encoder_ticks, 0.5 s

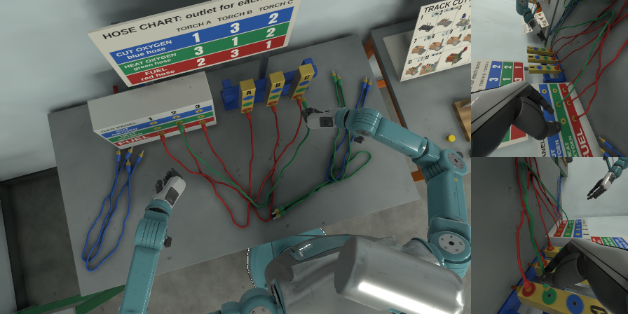R joints 55 38 -54 104 58 -52 -51, 561 -100 142, 66 1 -75, -1 100 1, 0, tips 15 39 125, 16 55 126, 6 45 63. L joints 98 98 -87 126 86 -43 -45, 448 402 255, 57 30 -77, -47 88 0, 10, tips 15 -29 124, 15 -64 126, 7 -43 74. Torso joints 348. Base. Camera 268 243 1274, 18 -5 -98, -27 -96 0
2678,2478,1439,3234,2711,1461,1463,0,15,39,125,16,55,126,6,45,63,3167,3166,1059,3478,3024,1557,1535,10,15,-29,124,15,-64,126,7,-43,74,348,0,0,2048

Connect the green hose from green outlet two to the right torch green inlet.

2684,2473,1437,3217,2721,1464,1447,0,17,57,119,19,35,118,6,45,62,3167,3166,1058,3478,3024,1558,1534,10,15,-29,124,15,-64,126,7,-43,74,348,0,0,2048
